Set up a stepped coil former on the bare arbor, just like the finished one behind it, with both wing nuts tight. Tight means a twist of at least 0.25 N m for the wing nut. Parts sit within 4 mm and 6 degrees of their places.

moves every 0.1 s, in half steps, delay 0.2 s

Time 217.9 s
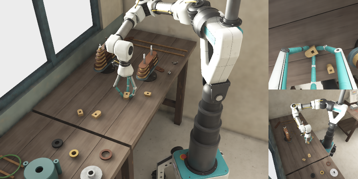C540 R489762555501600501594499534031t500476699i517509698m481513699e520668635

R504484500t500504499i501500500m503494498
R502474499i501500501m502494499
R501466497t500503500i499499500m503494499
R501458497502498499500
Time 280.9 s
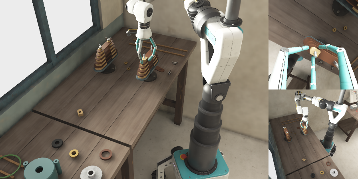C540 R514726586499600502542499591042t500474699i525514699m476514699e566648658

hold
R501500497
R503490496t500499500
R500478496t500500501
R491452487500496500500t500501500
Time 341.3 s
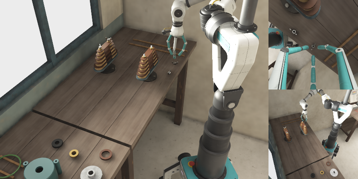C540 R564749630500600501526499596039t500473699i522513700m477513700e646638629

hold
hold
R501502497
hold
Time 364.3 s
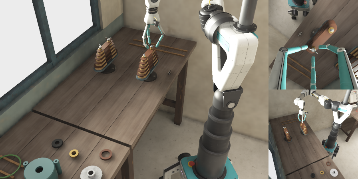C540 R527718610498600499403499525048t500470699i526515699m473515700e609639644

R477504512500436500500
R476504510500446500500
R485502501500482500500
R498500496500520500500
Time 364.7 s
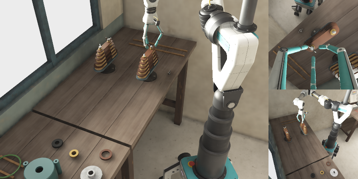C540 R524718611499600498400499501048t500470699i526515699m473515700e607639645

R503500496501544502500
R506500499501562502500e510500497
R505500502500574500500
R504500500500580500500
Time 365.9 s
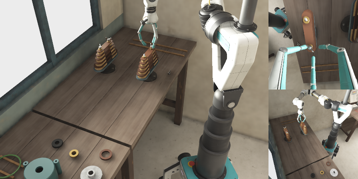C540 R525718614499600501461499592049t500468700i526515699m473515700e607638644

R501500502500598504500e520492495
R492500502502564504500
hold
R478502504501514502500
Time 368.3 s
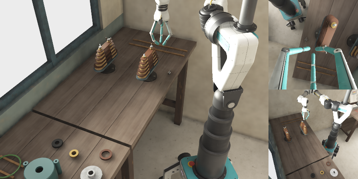C540 R542715607498600500420498560026t500478698i515509698m484509697e622636641

R537618489499486498500e514510497
R514618493e482518513
R503614496
R500606496500500500500
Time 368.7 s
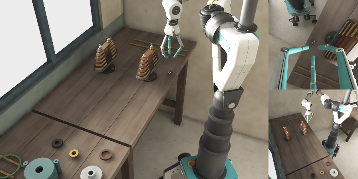C540 R554735604498600500412499547039t500474699i522513699m477513700e634637636

R499580494
R499552494
R500524496e493510504
R499510498
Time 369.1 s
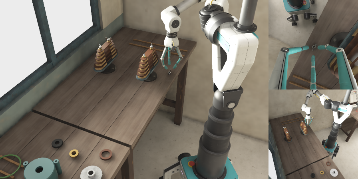C540 R554752603499600499411499546039t500474699i522513699m477513700e626640640

hold
hold
hold
hold
hold
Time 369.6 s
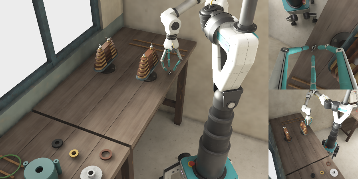C540 R554754603498600499411499546039t500474699i522513699m477513700e625641640

hold
hold
hold
R498502496
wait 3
R499516498
R497532499
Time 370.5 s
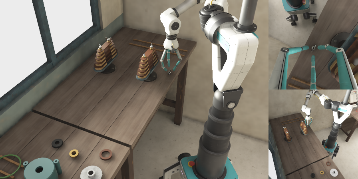C540 R554754603498600499411499547039t500474699i522513699m477513700e624641640

R496542500
R496540502
R500530500
R502522499
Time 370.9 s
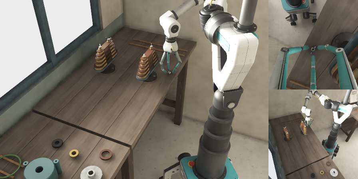C540 R553759603499600499412499547039t500474699i522513699m477513700e621642642

R503512496e500506500
Re506506499
hold
Rt500503500i498499500m503499500
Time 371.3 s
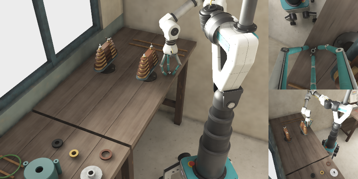C540 R553763604498600499411499547039t500474699i522513699m477513700e619643642

Rt500508500i493496500m507496500
Rt500512500i490494500m510494500
Rt500512500i490494500m510494500
Rt500505500i496498500m509494500
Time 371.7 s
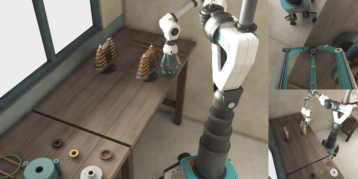C540 R554763604498600499411499547029t500480699i518510699m481511699e619644642

Rt500501500i501500500m504497500
Rt500501500i499499500m501499500
Rt500506498i493495498m504497498
Rt500508497i491494497m506496497
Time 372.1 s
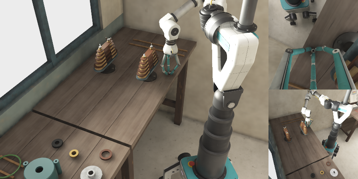C540 R554763604498600499411499547015t500486700i513508700m488507700e619644642

R499496498i493495497
R500488500t500506498
R499476498
R501468497
R501460497
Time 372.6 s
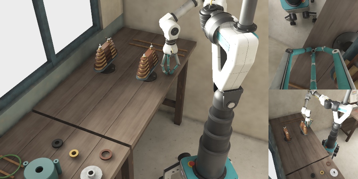C540 R553762604498600499411499546013t500488699i511508699m489507699e620643642

R503458496e528490488
R503470496i494494497e522496491
hold
hold
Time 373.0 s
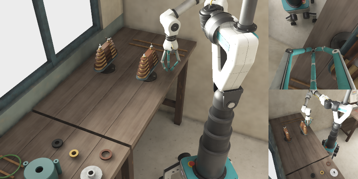C540 R554755604498600499411499547013t500488699i511508699m489507699e624641641

hold
R499492498
R499478498
R501450497
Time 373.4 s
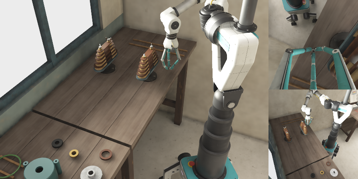C540 R554753603498600499411499546013t500488699i511507699m489507699e625641640

R500424496e534484483
R487402491i494493498e525490488
R469392486e504498498
R435388476e450506520
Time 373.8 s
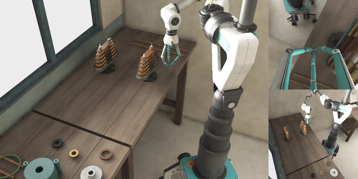C540 R554745603498600499412499547013t500488699i511507699m489507699e628639639

R405388466e402514537
R379394457e353524546
R367406452500502500500e333528540
R372434454
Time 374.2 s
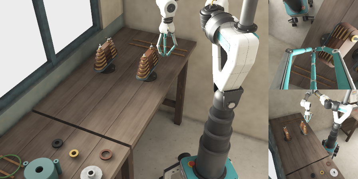C540 R544725600498600499411499546013t500487699i512507700m489507699e622639641

R389464461
R422492474m504496499
R454508485
R482512491
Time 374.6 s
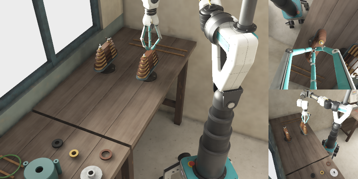C540 R522712593498600499412499547013t500487699i512507700m490507699e593644646

hold
hold
hold
R502500499
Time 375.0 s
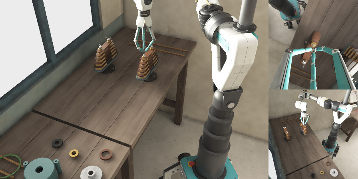C540 R516713591498600499412499547013t500487699i512507699m489507699e585646646

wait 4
R504500498
hold
R505500497
Ri493494497m503495499
R504500498
hold
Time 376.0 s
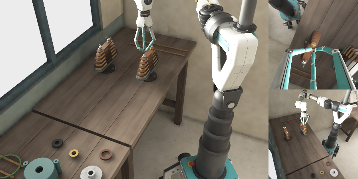C540 R516713591498600499412499547013t500487699i512507699m489507699e586645646

R501500497
R502502490
R503504483
R503506479
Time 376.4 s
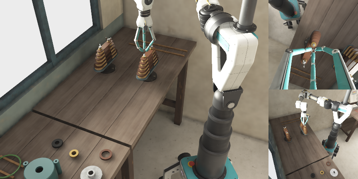C540 R516713591498600499412499547013t500487699i511507699m489506700e586645646

R503506479
R502506486
hold
R503502496
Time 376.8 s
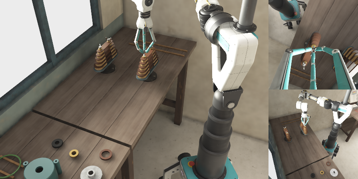C540 R516714588498600499412499547013t500487699i511507699m489506700e584646646

hold
hold
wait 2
R501502497i495493498m505496498
R500504496
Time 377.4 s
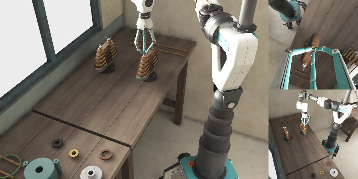C540 R516714587498600499412499547013t500487699i511507699m489506700e583646646

R500508496
R501510497
R502512499
R504512498
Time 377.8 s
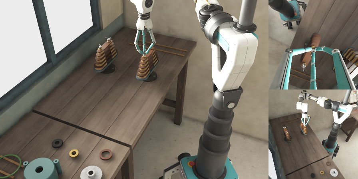C540 R516715587498600499412499547013t500487699i511506700m489506700e583646646

hold
hold
hold
hold
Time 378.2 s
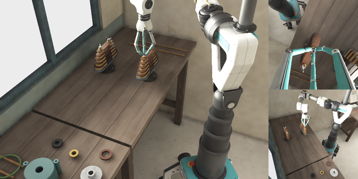C540 R516717587498600499412499547013t500487699i512506700m489506700e583646646

hold
R503504496
R503508496
R501510497
R501510497500504500500
R502506499500522500500
R504504498500546500500t500506499i494494497m503495498
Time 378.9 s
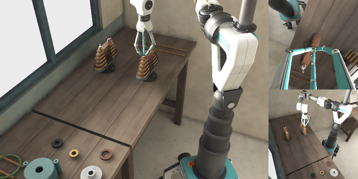C540 R516718587498600499412499547013t500487699i512506700m489507700e583646646

R503502496500580500500
R503504496500606500500
R503502496500622500500i493497497m502492498e504502500
R504502496500626500500
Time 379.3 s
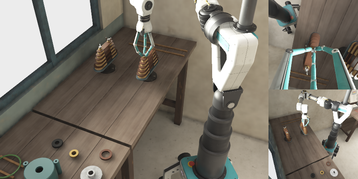C540 R515718587498600500426499568013t500487700i512505699m490508699e583646646

R504502496500626500500
R504502496502624499500
R503502496502614499500
R503502496500598500500t500504499i495498499m502494499
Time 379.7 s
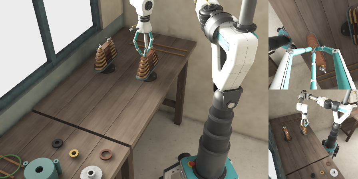C540 R515718587499600501493499600013t500487700i511506699m489508699e583646646

R503502496501562502500t500502500i498499500m501498500
R503502496501530502500t500499500i501500500m499500500
Rt500499500i501501500m498500500
Rt500498500i501501500m497500500
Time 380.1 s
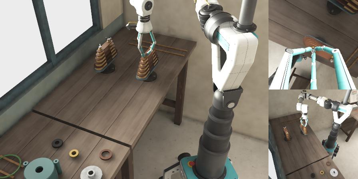C540 R515718588500600502552499585014t500487700i512506699m490508699e583646646

Rt500498500i502502500m497500500
Rt500494500i505503500m493502500
Rt500489499i509506500m487504500
Rt500486499i512508500m482507500
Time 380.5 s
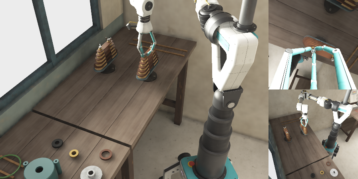C540 R515719588500600502555498583018t500485700i514507699m488510699e583646646

Rt500491500i508505500m490504500
Rt500496500m498501500
Ri500501500
hold
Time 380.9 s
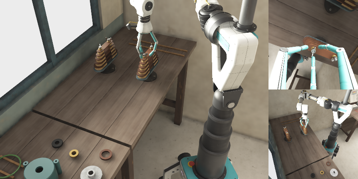C540 R515719588500600502555498584049t500470699i526515699m471516699e582646646

R502494499
R502488499
R502488499
hold
hold
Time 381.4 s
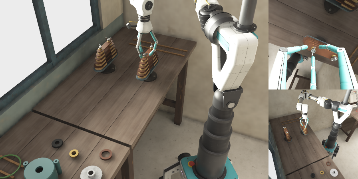C540 R515718588500600502555498584048t500470699i526515699m473515699e583646646

hold
R507500514
R509500531e539500503
R507500541e540496500
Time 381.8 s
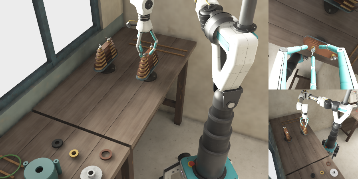C540 R514717588499600502555498584048t500470699i526515699m473515699e583645646

R502500539e534500501
R504502536e533492499
R512502534500500500500
R531502527
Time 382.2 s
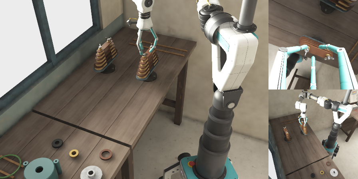C540 R515717595500600502555499584050t500467700i526515699m473515699e588645646

R544502516t500505499
R549502496t500506499
R547502477t500506499
R531500458t500504500
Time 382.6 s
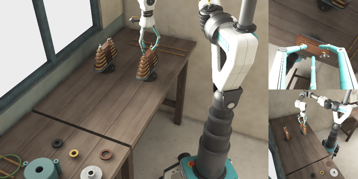C540 R519717600499600502555499583050t500467700i526515699m473515699e596643646

R512500452
R490500453
R474502466t500496501
R466502481t500495501
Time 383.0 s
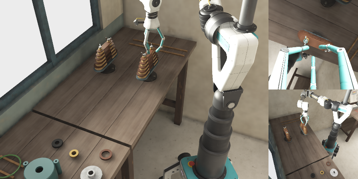C540 R524717594499600502555498583044t500475699i526515699m473515699e597642646

R464500495t500493501
R468500507t500492501
R473500518t500493501
R481502525
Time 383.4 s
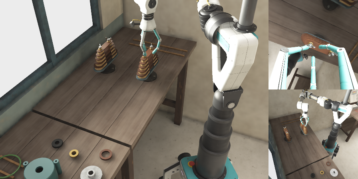C540 R519717591500600502555498584046t500472699i526515699m473515699e589644646

R489502532t500498500
R503502537
R517500539t500503499e547494499
R533500531
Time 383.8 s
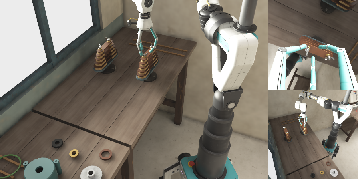C540 R515717595500600502555499584052t500464700i526515699m473515699e588644646

R544502516t500507499
R549502496t500509499
R546502475t500509499
R527502460t500506499
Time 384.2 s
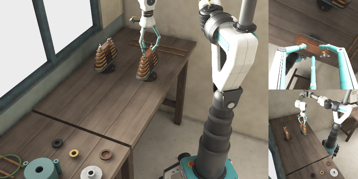C540 R520717600499600502555499583051t500465700i526515699m473515699e596643646

R507502452t500502500
R486502458t500499501
R473500469t500496501
R466500486t500494501
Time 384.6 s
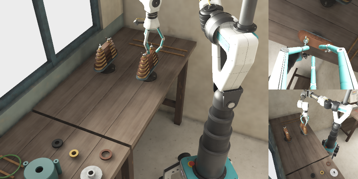C540 R524717594499600502555499583044t500476698i526515699m473515699e597642646

R463500498t500492501
R467500510t500492501
R473500518t500493501
R480502528t500495501
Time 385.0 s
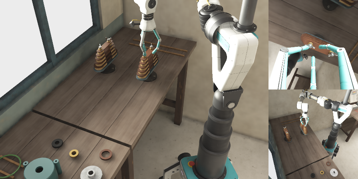C540 R518717591500600502555498584046t500472699i526515699m473515699e589644646

R490502534
R505502538t500501500
R520500537t500503500e547496499
R536500527t500505499e557492498
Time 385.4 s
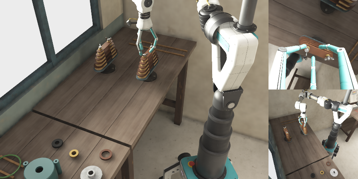C540 R515717595500600502555499584052t500464700i526515699m473515699e588644646

R546502513t500507499e556494497
R549504491t500509499e545490496
R542502472t500509499
R525502456
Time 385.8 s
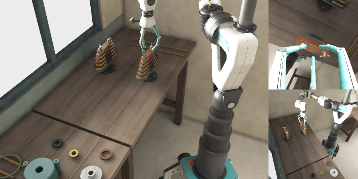C540 R520717599499600502555499583051t500466700i526515699m473515699e596643646

R505502451
R483502457
R472502469t500496500
R470500484t500494501
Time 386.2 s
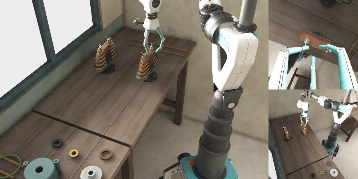C540 R524717593499600502555498583044t500476699i526515699m473515699e596643646

R475500495t500492501
R484500499t500492501
Rt500494501
Rt500496501
